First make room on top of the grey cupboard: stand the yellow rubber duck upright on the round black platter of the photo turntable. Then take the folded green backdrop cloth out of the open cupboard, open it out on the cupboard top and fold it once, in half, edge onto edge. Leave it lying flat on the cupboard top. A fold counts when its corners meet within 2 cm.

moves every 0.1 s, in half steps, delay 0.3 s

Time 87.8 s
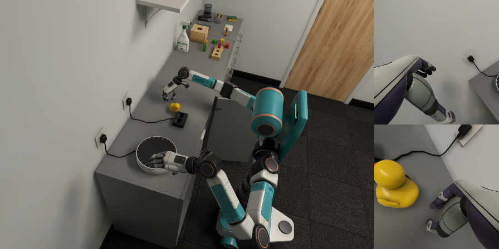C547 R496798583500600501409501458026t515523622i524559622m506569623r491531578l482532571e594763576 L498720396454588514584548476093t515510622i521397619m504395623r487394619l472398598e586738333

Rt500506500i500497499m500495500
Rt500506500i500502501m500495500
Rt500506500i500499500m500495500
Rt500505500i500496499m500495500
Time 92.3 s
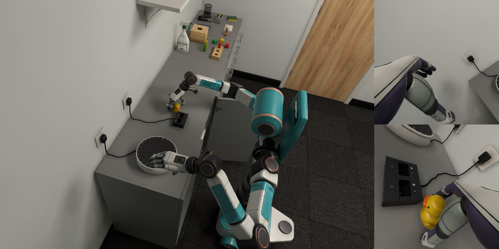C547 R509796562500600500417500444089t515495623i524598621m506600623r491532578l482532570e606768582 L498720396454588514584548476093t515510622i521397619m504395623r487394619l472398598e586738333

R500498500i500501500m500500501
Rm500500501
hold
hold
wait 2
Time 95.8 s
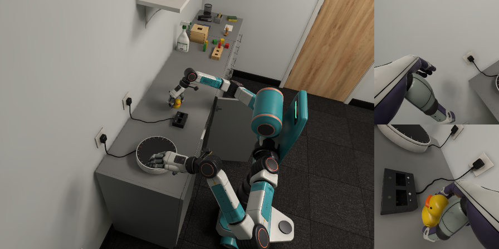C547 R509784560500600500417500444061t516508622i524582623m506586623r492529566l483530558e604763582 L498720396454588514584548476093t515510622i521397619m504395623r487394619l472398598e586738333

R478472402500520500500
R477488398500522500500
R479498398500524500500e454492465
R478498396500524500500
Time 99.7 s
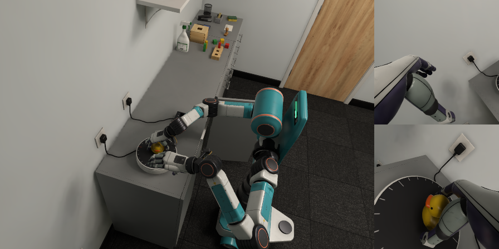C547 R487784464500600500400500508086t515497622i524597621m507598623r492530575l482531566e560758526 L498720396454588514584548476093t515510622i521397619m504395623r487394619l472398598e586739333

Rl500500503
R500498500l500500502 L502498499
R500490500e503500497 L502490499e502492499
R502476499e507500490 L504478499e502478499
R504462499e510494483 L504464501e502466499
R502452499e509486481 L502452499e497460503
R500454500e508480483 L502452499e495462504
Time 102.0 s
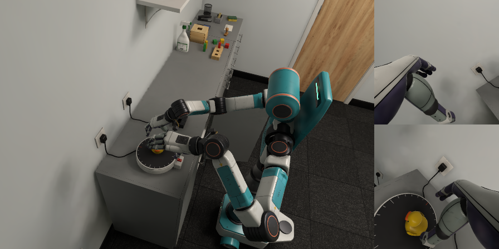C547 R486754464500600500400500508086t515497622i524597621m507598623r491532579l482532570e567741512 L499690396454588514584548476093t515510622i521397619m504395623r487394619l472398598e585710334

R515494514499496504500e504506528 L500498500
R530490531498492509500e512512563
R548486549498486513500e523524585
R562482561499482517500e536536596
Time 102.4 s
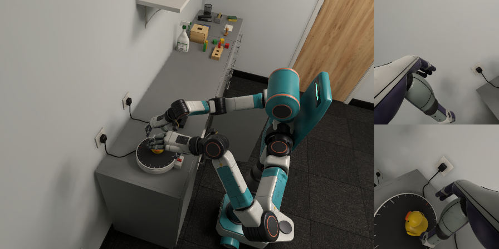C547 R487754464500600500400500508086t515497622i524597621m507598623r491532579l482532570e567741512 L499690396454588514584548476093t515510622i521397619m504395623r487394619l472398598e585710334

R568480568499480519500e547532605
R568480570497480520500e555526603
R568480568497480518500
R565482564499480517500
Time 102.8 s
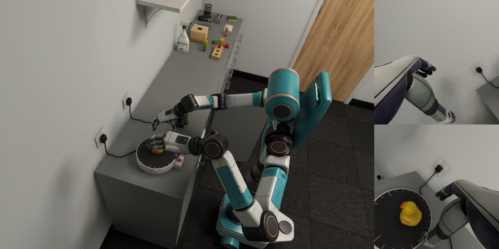C547 R496751474489599499401489498086t515497622i524597621m507598623r491532579l482532570e572747530 L498691396454588514584548476093t515510622i521397619m504395623r487394619l472398598e585711334

R548486551500486513500
R530492533500492508500
R515496514499494504500
R506498505500498500500
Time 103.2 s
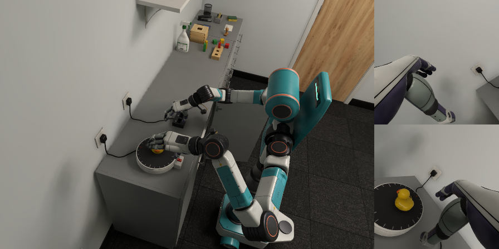C547 R510747489475597495405474483086t515497622i524597621m507598623r491532579l482532570e586753551 L498690396454588514584548476093t515510622i521397619m504395623r487394619l472398598e585711334

hold
hold
hold
hold
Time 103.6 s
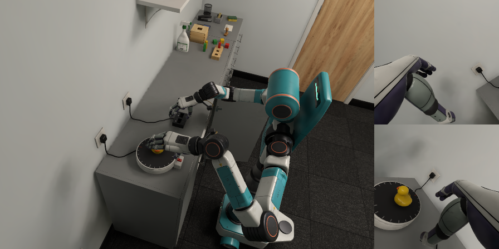C547 R514746493471596494407470479086t515497622i524597621m507598623r491532579l482532570e591754556 L498690396454588514584548476093t515510622i521397619m504395623r487394619l472398598e585711334

R504504501499498498500
R507512504497494497500
R513520509496492495500e520520503
R518528511496490493500e525530501
R524534512493486492500e532534503
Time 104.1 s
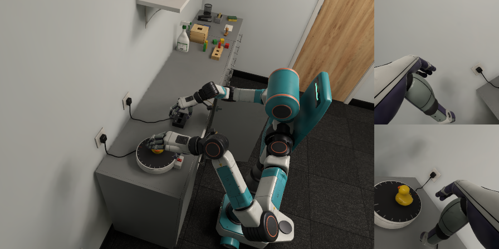C547 R514747493473596493407472478086t515497622i524597621m507598623r491532579l482532570e591754556 L498690396454588514584548476093t515510622i521397619m504395623r487394619l472398598e585711334

R529538514493484490500e539536505
R533542520491482490500e545540506
R540546522490480493500e556544507
R545548524488480493500e562544507
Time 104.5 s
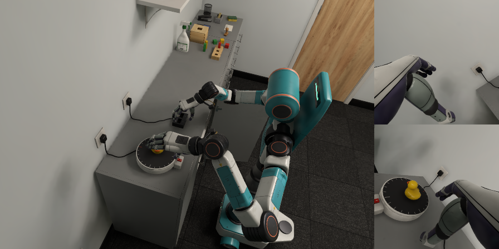C547 R519753495479597487407476471086t515497622i524597621m507598623r491532579l482532570e597760557 L498690396454588514584548476093t515510622i521397619m504395623r487394619l472398598e585710334

R550546527488480493500e570542505
R555544530487480498500e576540503
R560542533485480500500e585538504
R563542536484480503500e589532505
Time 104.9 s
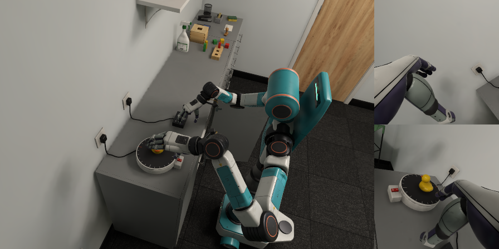C547 R528764500488596476411478459086t515497622i524597621m507598623r491532579l482532570e609770559 L498690396454588514584548476093t515510622i521397619m504395623r487394619l472398598e585711334

R563536538485482504500e593526504
R566532539486486508500e597518503
R568526541486488510500e601512502
R569520542487490514500
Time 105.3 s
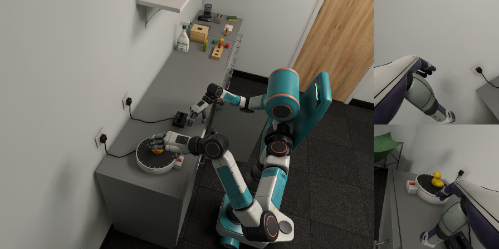C547 R542773507491593463419472449086t515497622i524597621m507598623r491532579l482532570e628778560 L498690396454588514584548476093t515510622i521397619m504395623r487394619l472398598e585711334

R567514543490492515500
R567508543492494515500e593486504
R564502542494496516500e590478507
R559498539497496518500e583472505
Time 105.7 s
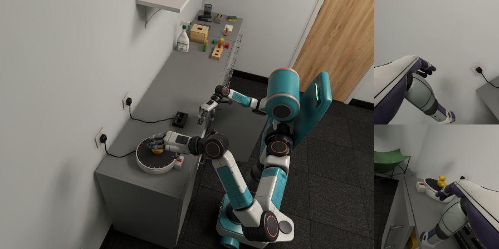C547 R557778516485587453427458446086t515497622i524597621m507598623r491532579l482532570e650781560 L498690396454588514584548476093t515510622i521397619m504395623r487394619l472398598e585710334

R554494536497498518500e576468505
R550490535499500517500e570466505
R545486533501500516500e560464505
R538484529502500514500e552462506
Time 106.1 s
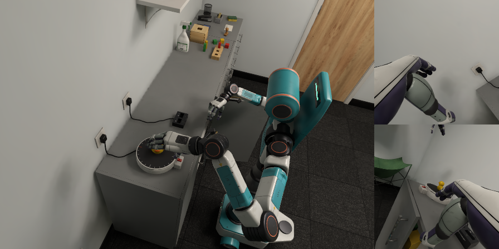C547 R570778525475582449435447446086t515497622i524597621m507598623r491532579l482532570e671776561 L498690396454588514584548476093t515510622i521397619m504395623r487394619l472398598e585710334

R533484526504500513500e545462506
R529484521504500513500e541466505
R524486518503500512500e533468505
R519486515502500508500e526472505
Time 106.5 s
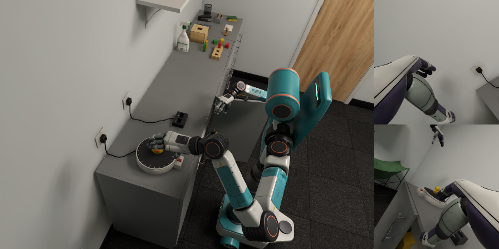C547 R579775532464579450442440446086t515497622i524597621m507598623r491532579l482532570e685769561 L498690396454588514584548476093t515510622i521397619m504395623r487394619l472398598e585710334

R514488511502502506500e520478505
R510490507502502506500e515484502
R508494506501500504500e509488502
R503496503e505492503
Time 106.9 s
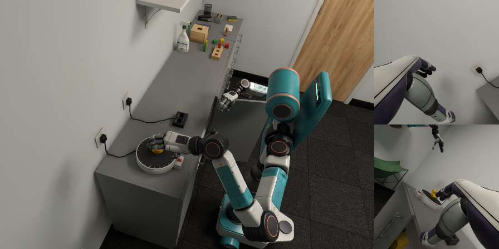C547 R584771536458577452447436444086t515497622i524597621m507598623r491532579l482532570e693761562 L498690396454588514584548476093t515510622i521397619m504395623r487394619l472398598e585710334

Re501498502
hold
hold
R502500499
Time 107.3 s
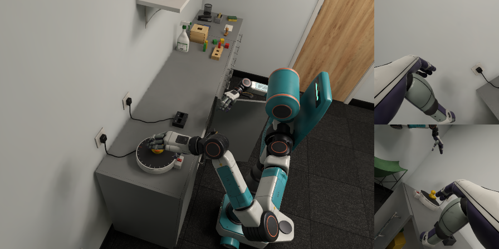C547 R585770538456576453448435444086t515497622i524597621m507598623r491532579l482532570e695759563 L498690396454588514584548476093t515510622i521397619m504395623r487394619l472398598e585710334

R502504499e498512494 L500502500
R500510500e493536483 L500510500e496512501
R500520500e489554478 L500520500e496522501
R500530500e489562478 L500532500e496532501
R500538500e489566478 L500538500e496540501
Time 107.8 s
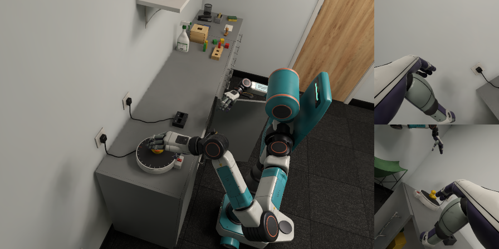C547 R585771537456576453448435444086t515497622i524597621m507598623r491532579l482532570e695760562 L498691396454588514584548476093t515510622i521397619m504395623r487394619l472398598e585711334

R500546500e489566478 L500548500499500498500e501538498
R500550500e489564478 L500552500e509536495
R500544500e491556484 L500544500e505536496
R500538500e493550490 L500538500e502536499
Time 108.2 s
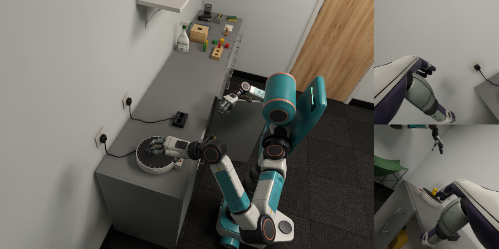C547 R585779537456576453448435444086t515497622i524597621m507598623r491532579l482532570e693773557 L498699396454588514584548476093t515510622i521397619m504395623r487394619l472398598e584718334

R500538500e493550492 L500538500e500538500
R500540500e493550492 L500540500e500540500
R500542500e495550489 L500542500e502538499
R502538499e495548491 L500538500e502536499
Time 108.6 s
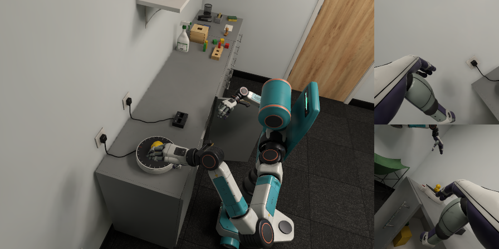C547 R585789537456576453448435444086t515497622i524597621m507598623r491532579l482532570e691786553 L498709396455588513585547476093t515510622i521397619m504395623r487394619l472398598e586726334

R502538499e493548492 L500540500e502536499
R500542500e493548492 L500540500e506534498
R500540500e493546492 L500540500e506532498
R500538500e494544493 L502540499e508528498
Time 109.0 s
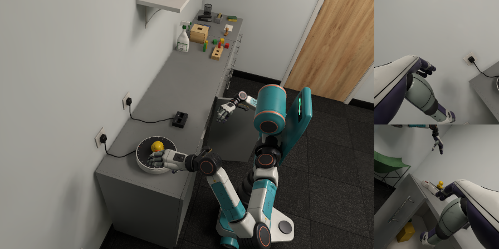C547 R585798537456576453448436444086t515497622i524597621m507598623r491532579l482532570e690797551 L498718396454588514585548475093t515510622i521397619m504395623r487394619l472398598e586734333

R500540500e494546493 L502542499e510528497
R500542500e493548492 L500540500e508530498
R500542500e493548490 L500542500e510528499
R500540500e493544492 L500538500e510526499
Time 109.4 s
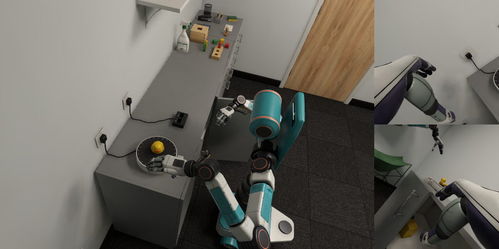C547 R585807537456576453448436444086t515497622i524597621m507598623r491532579l482532570e689808549 L498728396455588513585547475093t515510622i521397619m504395623r487394619l472398598e587741333

R502538499e495544491 L502538499e512522499
R502540499e495546491 L502540499e515522500
R500540500e493548490 L502540499e515524500
R500538500e491546490 L502538499e515524500
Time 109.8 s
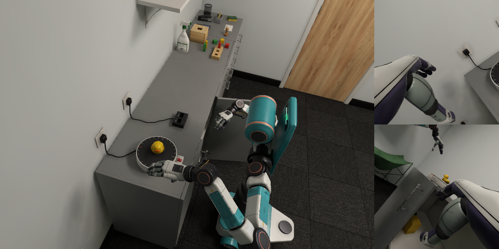C547 R585817538456576453448435444086t515497622i524597621m507598623r491532579l482532570e687818547 L498737396455588513585547476093t515510622i521397619m504395623r487394619l472398598e590748332

R500534500e493544492 L502534499e511524501
R502526499e493542496 L502524499e505528503
R502516499e493532496 L502514499e504518501
Re494516493 L504504499e506504500
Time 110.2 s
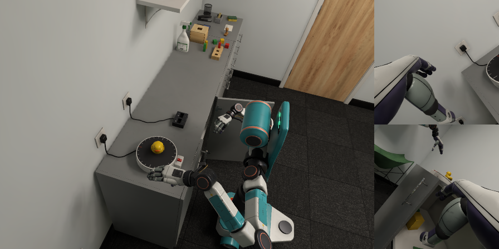C547 R585826537456576453448435444086t515497622i524597621m507598623r491532579l482532570e686829544 L498746396455588513585547475093t515510622i521397619m504395623r487394619l472398598e593753332

L503496497501500502500e506500498
Le502500499
L498504501
hold
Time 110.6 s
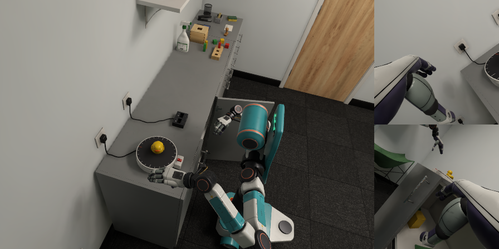C547 R585828537455576453448435444086t515497622i524597621m507598623r491532579l482532570e684835543 L499748396454588514584548476093t515510622i521397619m504395623r487394619l472398598e594756333

E499500
E484496
E455488
E424479
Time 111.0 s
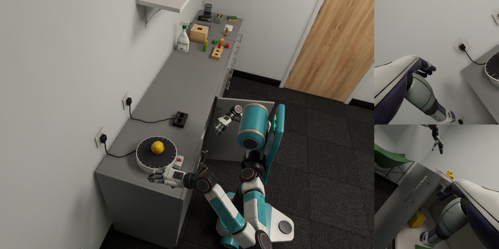C547 R585828537456576453448435444086t515497622i524597621m507598623r491532579l482532570e684835543 L499748396454588514584548476093t515510622i521397619m504395623r487394619l472398598e595756333

E402473
E400472
E417477
E449486
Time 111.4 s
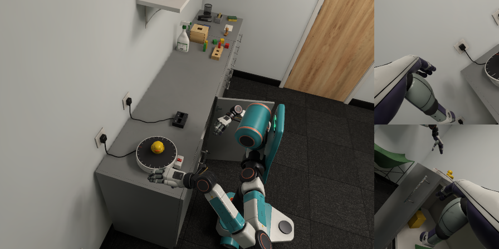C547 R585829537456576453448435444086t515497622i524597621m507598623r491532579l482532570e684835543 L498749396454588514584548476093t515510622i521397619m504395623r487394619l472398598e595756333

hold
hold
hold
hold
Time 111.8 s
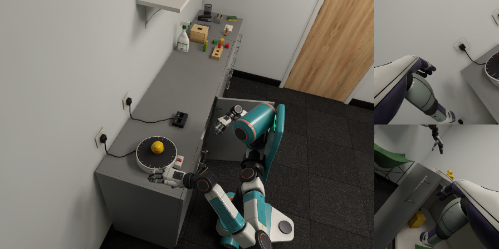C547 R585829537456576453448435444086t515497622i524597621m507598623r491532579l482532570e684835543 L498749396454588514584548476093t515510622i521397619m504395623r487394619l472398598e595756333

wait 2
R492522501504498498500t500501500i500498501m500498500
R480548501508498494500t500504500i500495501m500495500
R470570500512498489500t500508500i500492502m500492500
R466584499515498486500t500510500i500490502m500490500
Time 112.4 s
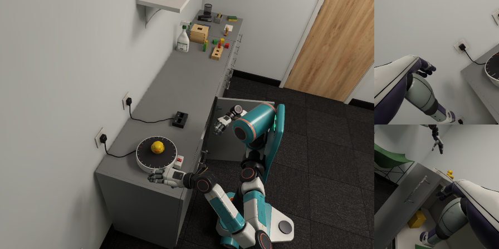C547 R585829537456576453448435444086t515497622i524597621m507598623r491532579l482532570e684835543 L498749396454588514584548476093t515510622i521397619m504395623r487394619l472398598e595756333

R463590500518496486500t500510500i500491501m500489500
R463592500518496486500t500508500i500496500m500495500
R460592500518496486500t500503500i500498500m500496500
R455588500518498486500t500499500i500498500
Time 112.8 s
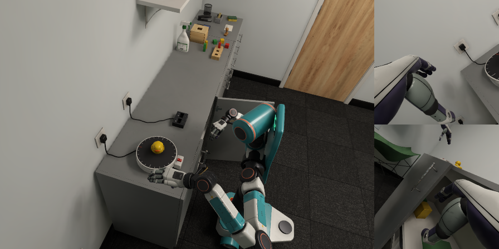C547 R580841538461582458445443439074t515503622i524591623m507592623r491532579l482532570e680837546 L498749396454588514584548476093t515510622i521397619m504395623r487394619l472398598e595756333

R441576504518498486500t500500499
R427560507516496488500t500499500i500501500m500499500
R413542511515496489500t500506499i500499500m500496499r500499498l500500499
R406526513514498491500t500502500i500499500m500500499r500500499l500500501e394516524
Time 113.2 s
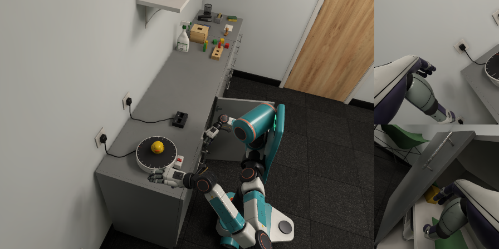C547 R570865538474591469441459430058t515511622i524584623m506583623r491532579l482532570e672839551 L498749396454588514584548476093t515510622i521397619m504395623r487394619l472398598e595756333

R402514515512498492500t500504500i500499500m500499500r500500499l500500501e390512515
R399510515509498492500t500499501m500502501e386504511
R399508515511498494500t500499500e386496506
R399510512512498492500m500501500e387492502
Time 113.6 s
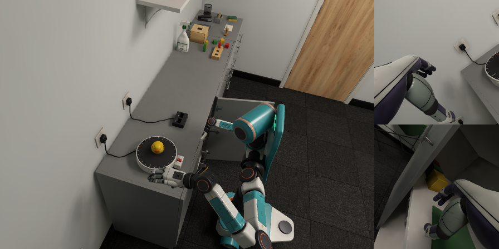C547 R552876540483596479440473424053t515514622i524582623m506581622r491531578l482532569e651843558 L498749396454588514584548476093t515510622i521397619m504395623r487394619l472398598e595756333

R399510512512498492500e385486497
R400512513512498492500e386478490
R402516512512498492500
R406522510514498493500
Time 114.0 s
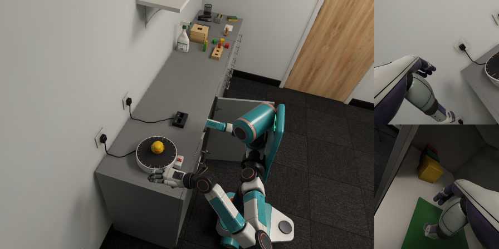C547 R529879544490599487441484421054t515513622i524582623m506582623r491532578l482532570e625842559 L498749396454588514584548476093t515510622i521397619m504395623r487394619l472398598e595756333

R422522506512500495500
R445516505510502495500
R473508503
hold
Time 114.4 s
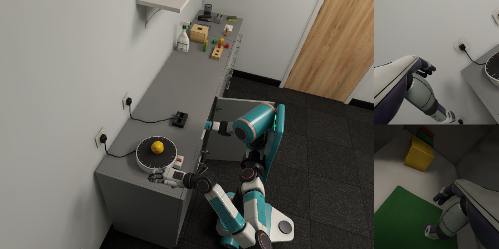C547 R508883547498600496442495419055t515513622i524582623m506582623r491532578l482532570e599836556 L498749396454588514584548476093t515510622i521397619m504395623r487394619l472398598e595756333

hold
R500498500
R500500500
R500512500
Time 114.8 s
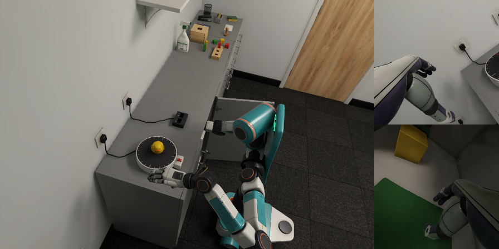C547 R500885548500600500441500419055t515513622i524582623m506582623r491532578l482532570e590831553 L498749396454588514584548476093t515510622i521397619m504395623r487394619l472398598e595756333

R499526502
R499530502500502500500
R499530502
R499528502502502501500
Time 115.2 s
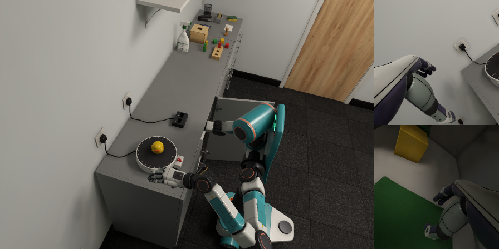C547 R500887548500600500441500419055t515513622i524582623m506582623r491532578l482532570e590832553 L498749396454588514584548476093t515510622i521397619m504395623r487394619l472398598e594756333

R499524502
R502514501
hold
R500500500
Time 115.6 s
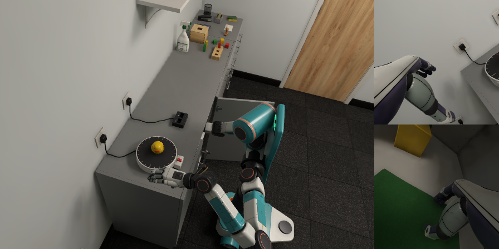C547 R500894548500600500440500420055t515513622i524582623m506582623r491532578l482532570e589832551 L498749396454588514584548476093t515510622i521397619m504395623r487394619l472398598e594756333

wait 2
R500500500
R500504500
R500504500
R500504500
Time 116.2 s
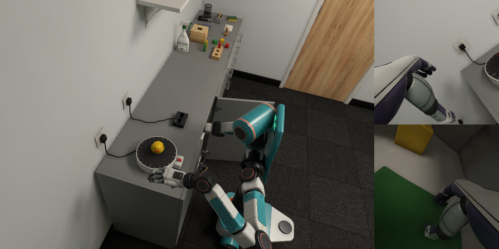C547 R500895548499600500440500420055t515513622i524582623m506582623r491532578l482532570e588832550 L498749396454588514584548476093t515510622i521397619m504395623r487394619l472398598e594756333

R500504500
R500506500
R503506500
Rt499500500
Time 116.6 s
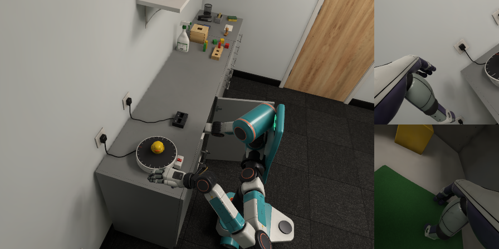C547 R500896548499600500440500420055t515513622i524582623m506582623r491532578l482532570e588832550 L498749396454588514584548476093t515510622i521397619m504395623r487394619l472398598e594756333

hold
Rm500501500
Rt499501500i500501499m500499500
Rt500504500i500498500m500495500
R503506500i500496500
Rt500504500i500494500m500495500
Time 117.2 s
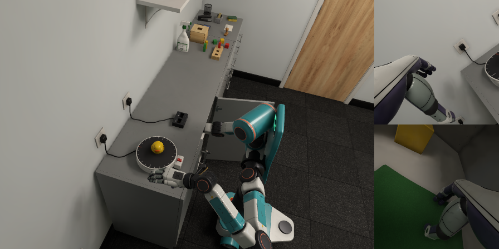C547 R499896548499600501440500420055t515513622i524582623m506582623r491532578l482532570e588832550 L498749396454588514584548476093t515510622i521397619m504395623r487394619l472398598e594756333

R503508500m500495500
Ri500495500m500495500
Rt500503500i500495500m500495500
Rt500504500m500495500
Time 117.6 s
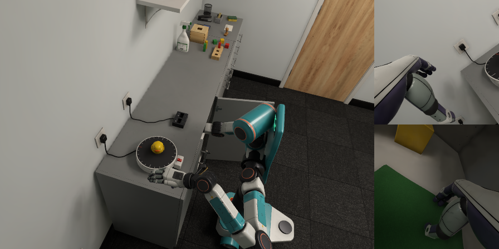C547 R499896549499600501440500420049t515514622i523579623m506578623r491532578l482532570e588832550 L499749396454588514584548476093t515510622i521397619m504395623r487394619l472398598e594756333

R503506500i500495500m500495500
Rt500505500i500495500m500496500
Ri500495500m500496500
R503508500t500505500i500495500m500496500
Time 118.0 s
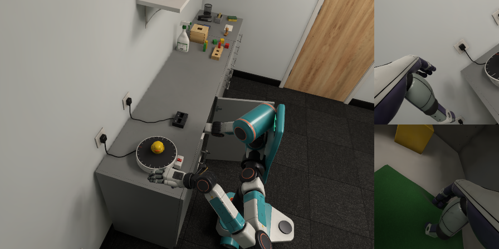C547 R499896549499600501440500420042t515516622i523573623m506572623r491532578l482532570e588832550 L499749396454588514584548476093t515510622i521397619m504395623r487394619l472398598e594756333

Rt500505500i500495500m500496500
Rt500505500i500495500m500496500
Rt500505500i500494499m500496500
Rt500505500i500495499m500496500
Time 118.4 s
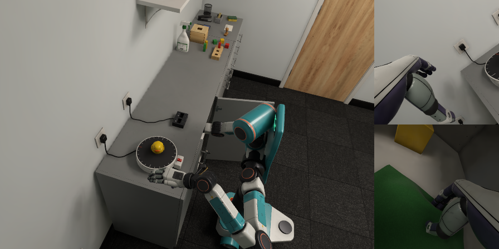C547 R499896549499600501440500420034t515519622i523568623m506568623r491532578l482532570e587832550 L499749396454588514584548476093t515510622i521397619m504395623r487394619l472398598e594756333

R504506498t500505500i500496499m500496500
Rt500505500i500499500m500496500
R504506498498500499500t500506500m500496500
R503508500t500506500m500496500
